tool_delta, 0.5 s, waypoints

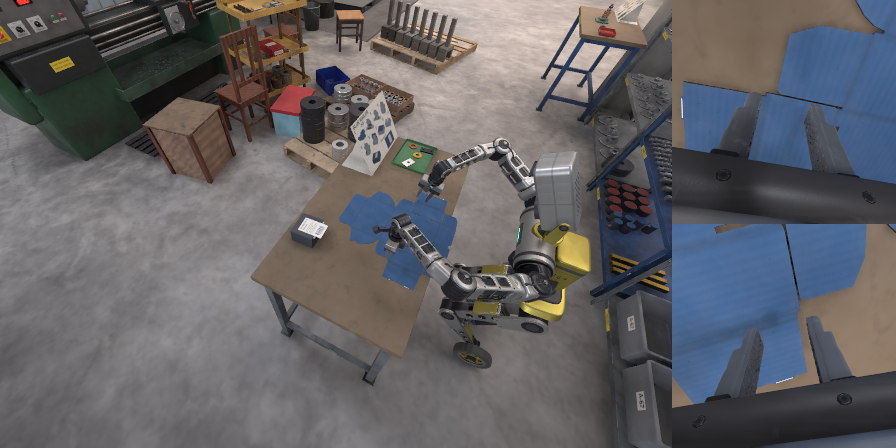R 454 1033 969, -17 98 9, -87 -19 46, 40. L 251 1034 645, -4 100 2, 47 0 89, 40. Base. Camera 1081, 1 79 61, 100 -2 0

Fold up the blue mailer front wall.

R570410475487500499520 L482615507501471500567
